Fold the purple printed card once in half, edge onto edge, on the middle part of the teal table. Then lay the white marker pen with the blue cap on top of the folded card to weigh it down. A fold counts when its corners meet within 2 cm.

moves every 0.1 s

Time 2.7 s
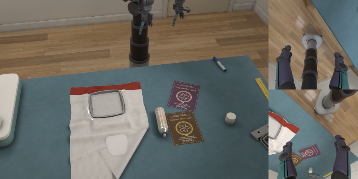C545 R513725591500600500559500581083t500450596i508549597m492549597e500635618 L562738632500600500441500419083t500550596i508451597m492451597e585671676

hold
R503502498500503499500t500502501i500498501m500498501
R508505495500507498500t500509503i500493502m500493502 L501500501
R513509492500510497500t500503500i500497500m500497500 L501500502
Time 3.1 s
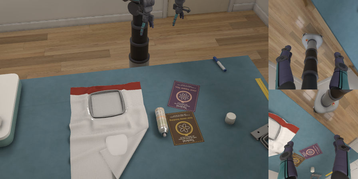C545 R515726589502600500564499577080t500455598i508545598m492545598e501636616 L563738632500600500441500419083t500550596i508451597m492451597e585671676

R517512490501513495500t500507502i500495502m500495502 L502499504
R519513489501515495500t500517502i500487502m500487502 L503499505
R520513488500516495500t500499499i500500499m500500499 L504500506
R521513487500516494500t500497497i500501498m500501498 L505500508
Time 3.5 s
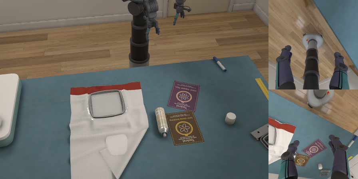C545 R523732584509600499579493561066t500462599i508539599m492539599e505640609 L564738634500600500441500419083t500550596i508451597m492451597e586670678

R521514488501516494500t500494496i500504497m500504497 L506500509
R520514488501516495500t500500498i500500498m500500498 L507500510
R520513488500516495500t500504499i500497499m500497499 L507500510
R520513488500516494500t500506500i500496500m500496500 L508499512
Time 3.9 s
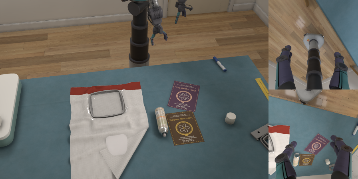C545 R532738579517599497590486540067t500461596i508539597m492539597e509646602 L567738638500600500441500419083t500550596i508451597m492451597e588670682

R520513488500515494500i500495500m500495500 L509499512
R520514488501515495500i500495500m500495500 L509500513
R520514488501516495500i500495500m500495500 L509500513
R520513488500516495500t500504500i500495500m500495500 L509500514
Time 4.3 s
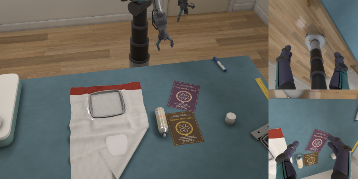C545 R540743574522597494596479521059t500464596i508535597m492535597e513652596 L571738643500600500441500419083t500550596i508451597m492451597e591669688

R520513488500516494500t500502500i500495500m500495500 L510500514
R520513488501516494500t500505500i500495500m500495500 L510500514
R520513488501516495500t500502500i500495500m500495500 L509499514
R520514489500516495500t500505500i500495500m500495500 L509499513
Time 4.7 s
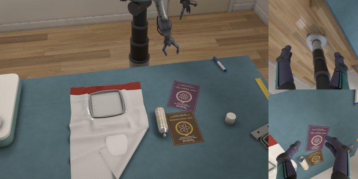C545 R550750568528595488596471495048t500468596i508528597m492528597e518660593 L575738650500600500441500419083t500550596i508451597m492451597e592669695

R521514489500515494500t500507500i500495500m500495500 L509500513
R520513488500515494500t500510500i500495500m500495500 L508500513
R520513488501516495500i500495500m500495500 L508500512
R520513488501516495500i500495500m500495500 L508500511
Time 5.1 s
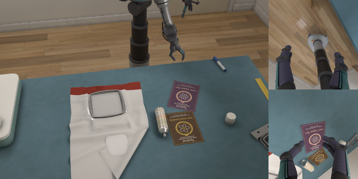C545 R559756562532593481589464473034t500478596i508523597m492523597e523668592 L579738655500600500441500419083t500550596i508451597m492451597e593670702

R520514488500516495500t500505500i500495500m500495500 L507499510
R520514488500516495500t500505500i500495500m500495500 L506499508
R520514488500516495500t500505500i500495500m500495500 L505500507
R520513488500515495500t500505500i500495500m500495500e518529514 L504500507
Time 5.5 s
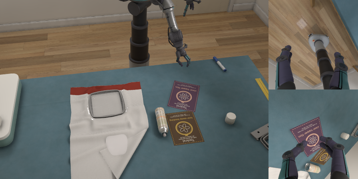C545 R566761557533591474579458455024t500482596i508518597m492518597e530679595 L581738658500600500441500419083t500550596i508451597m492451597e594670706

R519512489501515495500t500504500i500495500m500495500e516530515 L503500506
R517511491501513495500t500510497i500493498m500493498e511528513 L503500504
R514509492500510496500t500519491i500485495m500485495e507524507
R509506495500507497500t500502500i500498500m500498500e503518505 L500499501
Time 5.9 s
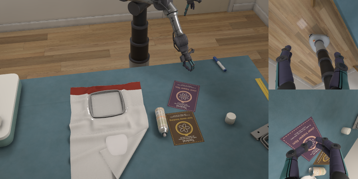C545 R574766553534589468565453440000t500496592i508507594m492507594e535691601 L583738660500600500441500419083t500550596i508451597m492451597e594670708

R504502498t500493503i500503502m500503502e501507502 L500499501
hold
Rt500494502i500504501m500504501
hold
hold
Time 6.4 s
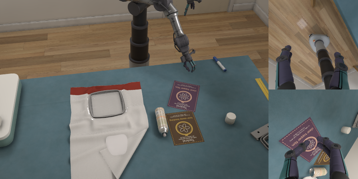C545 R575766553534588468564453439015t500487596i508513597m492513597e535692601 L583738660500600500441500419083t500550596i508451597m492451597e594670709

R499500500 L499501500
R499505500e500506500 L499506500e500506500
R500514500e500515500 L500514500e500515500
R500521500e500522500 L500521500e500521500
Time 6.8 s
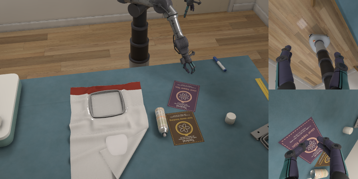C545 R574769553534588468564453439015t500487596i508513597m492513597e535695601 L583741660500600500441500419083t500550596i508451597m492451597e594673708

R500525500e500525500 L500524500e501524499
R500525500e500525500 L500524500e501523499
R500521500e500522500 L500521500e500521500
R500514500e501514501 L500514500e499517502
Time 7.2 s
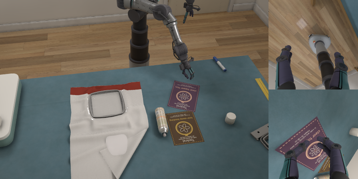C545 R574781553534588468564453439015t500487596i508513597m492513597e535706601 L583752660500600500441500419083t500550596i508451597m492451597e594683708

Re500505501
hold
L499500500
hold
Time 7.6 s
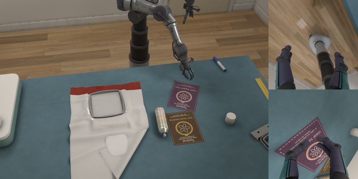C545 R575781553534588468564453439015t500487596i508513597m492513597e535707601 L583753660500600500441500419083t500550596i508451597m492451597e594685708

hold
R499507500
R499515500
R499519499
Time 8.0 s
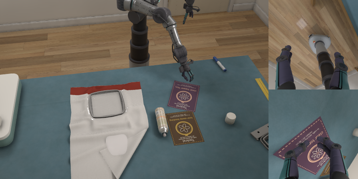C545 R574785553534588468564453439015t500487596i508513597m492513597e535710601 L583753660500600500441500419083t500550596i508451597m492451597e594685708

R499520499
R499519500
R499515500
R500508500
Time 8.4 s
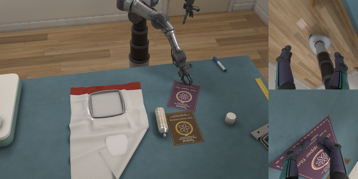C545 R574792552534588468564453439014t500487596i508513597m492513597e533718600 L583753660500600500441500419083t500550596i508451597m492451597e594685708

R500503500
hold
Rt500496501
R499502500500501501500
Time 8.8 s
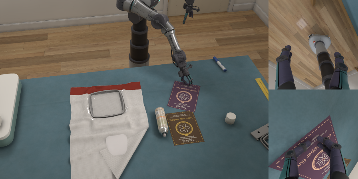C545 R574792552534588468564453439012t500489595i508513597m492513597e533719600 L583753660500600500441500419083t500550596i508451597m492451597e594685708

R496501503502504502500t500495502
R492501507504507503500t500494502
R487501511507510503500t500493503
R484501515509512504500t500492503
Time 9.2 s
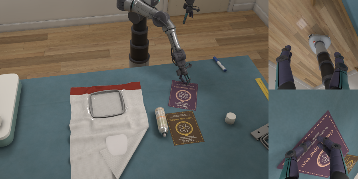C545 R571793555528591470559459431011t500490595i508513597m492513597e535717602 L583753660500600500441500419083t500550596i508451597m492451597e594685708

R483501517510513505500t500491503
R482502517510514506500t500490503
R481502517510514506500t500489503
R481502517510514506500
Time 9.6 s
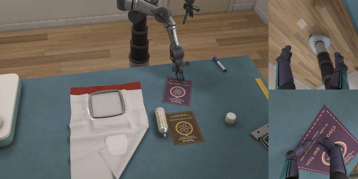C545 R563793563515597480545476414011t500490595i508513597m492513597e537712605 L583753660500600500441500419083t500550596i508451597m492451597e594685708

R482502517510514506500t500488503
R482502517510515506500t500487503
R481503517510515506500t500487503
R481503517511514505500t500487503e499493497
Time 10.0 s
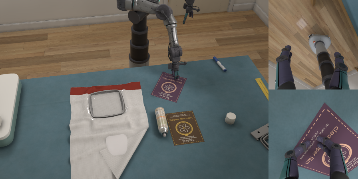C545 R556793569504600492527491404013t500488595i508513597m492513597e538710607 L583753660500600500441500419083t500550596i508451597m492451597e594685708

R480502518512511505500t500487503e497490493
R480502521513509505500t500487503
R479501525513505505500
R480500528513502503500t500490501i500502500m500503500
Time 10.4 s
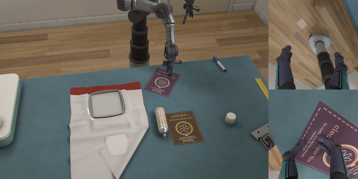C545 R548793578498599510517510402026t500477598i508514596m492514597e538706605 L583753660500600500441500419083t500550596i508451597m492451597e594685708

R484501527510500502500t500503499
R490501525506500501500t500506498i500504500m500504500
R493501524i500504501m500504501
R495501523t500501499i500505501m500504501e500492501
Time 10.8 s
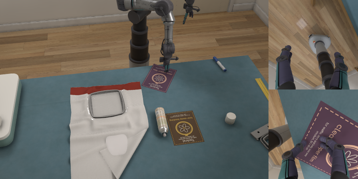C545 R544793588497599517516517403027t500481596i508519596m492519596e538702606 L583753660500600500441500419083t500550596i508451597m492451597e594685708

R496501523i500505501m500504501e499491500
R496501523e500494501
R495502523t500496500i500504500m500503500e500494502
R495502523
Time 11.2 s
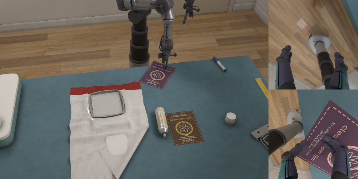C545 R543792596497599516516516403037t500478596i508527597m492527597e538698607 L583753660500600500441500419083t500550596i508451597m492451597e594685708

R495502523t500495500i500502500m500502500
R496502523t500496500
R496502521t500495499i500500501m500499500
R496501518t500497500i500498501
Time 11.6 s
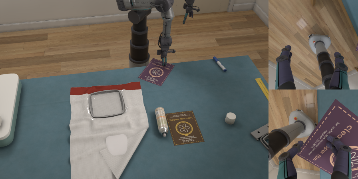C545 R541792604497599516516516403048t500473596i508535596m492531596e538695608 L583753660500600500441500419083t500550596i508451597m492451597e594685708

R497501512500500500500i500495501m500496501
R498500506497500500500i500490500
R499500503494500499500i500488500m500498500
R500499502491499498500i500493500
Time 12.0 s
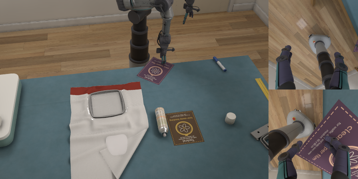C545 R541792607499600509516509402044t500472596i508527596m492528597e537694607 L583753660500600500441500419083t500550596i508451597m492451597e594685708

Ri500499501
R499499501498500500500
Ri500501500
hold
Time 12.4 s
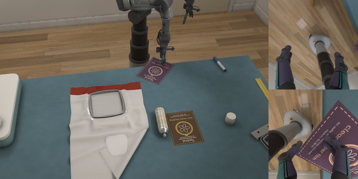C545 R541792607499600505517506402043t500472596i508527597m492527597e536694605 L583753660500600500441500419083t500550596i508451597m492451597e594685708

R500500499
R501500494505500501500
R502501491509500502500
R502501493508500501500
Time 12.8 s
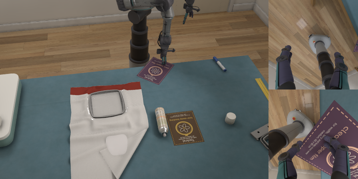C545 R541792605497599513517514402043t500472596i508527597m492527597e538695608 L583753660500600500441500419083t500550596i508451597m492451597e594685708

R500501497506499501500
R498501499503496501500e499503496
R497501500501491500500i500502500
R496501500500485500500m500502501
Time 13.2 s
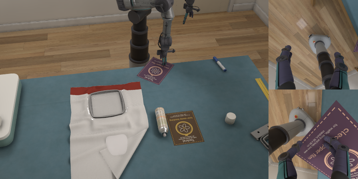C545 R541792604496598517523517404043t500472596i508526596m492526596e538696607 L583753660500600500441500419083t500550596i508451597m492451597e594685708

R495501501500481500500
R495501501500478500500i500501501
R495501500500477500500
R495501500501476500500m500502500
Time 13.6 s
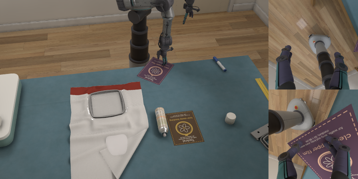C545 R539792604491599514554517417045t500472596i508530597m492527597e538695608 L583753660500600500441500419083t500550596i508451597m492451597e594685708

R495502500501477500500i500498501
R496502500500480500500i500496501m500502500
R497502500500484500500m500502500
R498501501499491499500i500494501m500500499
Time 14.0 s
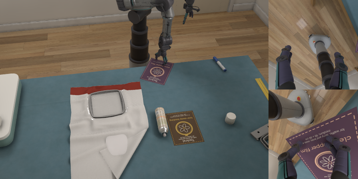C545 R537792603488599511572516433046t500472596i508531597m492528597e538695609 L583753660500600500441500419083t500550596i508451597m492451597e594685708

R498500502498497498500m500499500
R499498502496501496500i500494500m500499500
R500497502495505494500
R502499503496514495500i500500499
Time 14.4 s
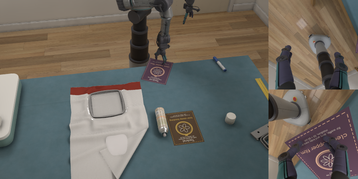C545 R537791604495600505571507430043t500472596i508525597m492527597e536693605 L583753660500600500441500419083t500550596i508451597m492451597e594685708

R504500504498523498500i500502500
R505500504499529499500
R506500504499531500500
R506500503500530500500
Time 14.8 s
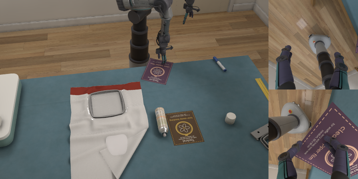C545 R539792605498600505541505409044t500472596i508527597m492527597e536693604 L583753660500600500441500419083t500550596i508451597m492451597e594685708

R506500502500526500500
R503500501500516500500
R501500501500506500500
hold
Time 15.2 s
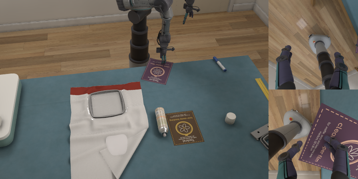C545 R541792606499600505516505401044t500472596i508527597m492527597e536694605 L583753660500600500441500419083t500550596i508451597m492451597e594685708

hold
R499499500500504500500
R499500501499508500500
R498501502499514500500
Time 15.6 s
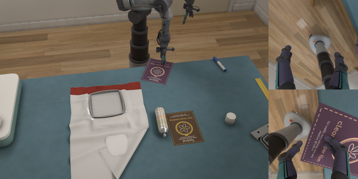C545 R541792606499600505508505400044t500472596i508527597m492527597e536693604 L583753660500600500441500419083t500550596i508451597m492451597e594685708

R497501502498519500500
R497501503497522500500e489505480
R497502503495522501500
R497503503489517502500
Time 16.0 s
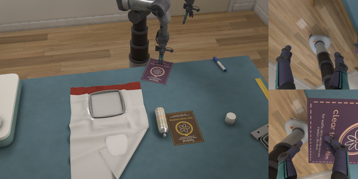C545 R540793607500600500480500402044t500472596i508527597m492527597e532695598 L583753660500600500441500419083t500550596i508451597m492451597e594685708

R498504503482511504500t500501500i500498500m500498500
R500504502478505505500t500503500
R501504501477501507500i500497500m500498500e518512531
R500503501478500507500m500498500e512516522
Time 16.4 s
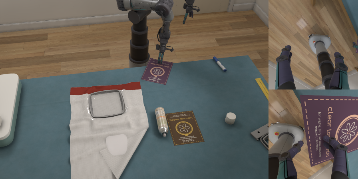C545 R539794607491595471472470409040t500474596i508525597m492526597e538700606 L583753660500600500441500419083t500550596i508451597m492451597e594685708

R500503501480500506500t500505500i500495500m500495500e507519513
R500502500483500505500t500505500i500495500m500495500e505519509
R500501499485500504500t500505500i500495500m500495500e503516508
R499501499486500504500t500505500i500495500m500495500e501516504
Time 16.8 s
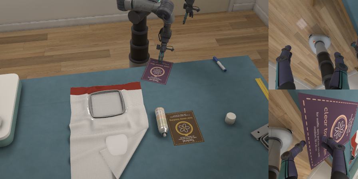C545 R539795607483584448475445420031t500479596i508521597m492521597e540707611 L583753660500600500441500419083t500550596i508451597m492451597e594685708

R499501499486500504500t500504499i500497499m500497499e500517503
R499501499487500504500t500502500m500499500e500518505
R500500499488500504500t500504500i500496500m500497500e500517506
R500500499488500504500t500505500i500495500m500496500e498518503
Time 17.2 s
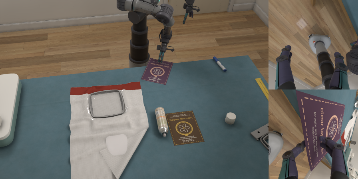C545 R539795606478569431480428434022t500483596i508516597m492518597e540715613 L583753660500600500441500419083t500550596i508451597m492451597e594685708

R500501499488500503500m500495500
R499501499489500503500m500495500e498516505
R499500500492500502500t500503499i500498500m500498500
R500499499496500501500t500501500i500499500e498507499
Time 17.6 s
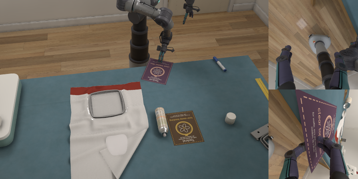C545 R539795606476558422483419445014t500488596i508513597m492513597e539721614 L583753660500600500441500419083t500550596i508451597m492451597e594685708

Rt500504500i500496500m500497500e497505495
Ri500496500m500495500
Ri500496500
Rt500503499i500498499m500498499
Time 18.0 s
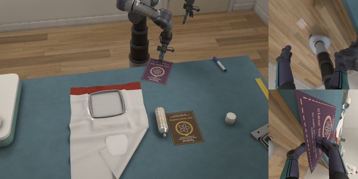C545 R539795606475558422483418445005t500492595i508508596m492509596e538722613 L583753660500600500441500419083t500550596i508451597m492451597e594685708

Rt500503499i500498499m500499499
R499499500t500502500i500498500m500497500
R499497500t500503501i500497501m500497501e499501497
R500496500t500503501i500497501m500497501e498501494
R500495501t500504500i500496500m500496500e498500494
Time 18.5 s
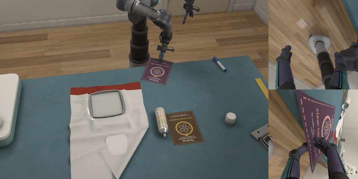C545 R539794606476558422483418445001t500494596i508506597m492506597e538722612 L583753660500600500441500419083t500550596i508451597m492451597e594685708

R500493500t500505500i500495500m500495500
R500492500t500506500i500494500m500494500
R500492500i500493499m500493499
R500493500499500500500t500502499i500492499m500492499
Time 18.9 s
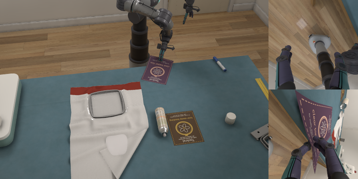C545 R539791606476558422483418445000t500495598i508505599m492505599e538720610 L583753660500600500441500419083t500550596i508451597m492451597e594685708

R499496500t500507497i500493497m500493497
R500498500t500508497i500492497m500493497
R500499500
Rm500493497
hold
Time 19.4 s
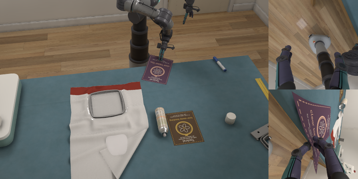C545 R539790606476557422483418445000t500495598i508504599m492505599e538719610 L583753660500600500441500419083t500550596i508451597m492451597e594685708

R500499500501500500500
R499494499504499498500i500493497m500493497
R499488496508498496500
R498479492513497493500
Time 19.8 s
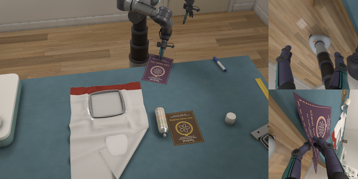C545 R538787605480565426481424438000t500495598i508504599m492505599e538715607 L583753660500600500441500419083t500550596i508451597m492451597e594685708

R496471488517497492500
R494462482520498492500i500494497
R492455476521498492500
R491452473522497493500t500507497
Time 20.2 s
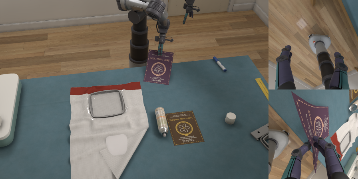C545 R536770597491585448475448418000t500495598i508504599m492505599e525694590 L583753660500600500441500419083t500550596i508451597m492451597e594685708

R491453472523496495500
R491455471524492495500e413471470
R492458471524488495500e414488480
R497462473523484496500e432500490
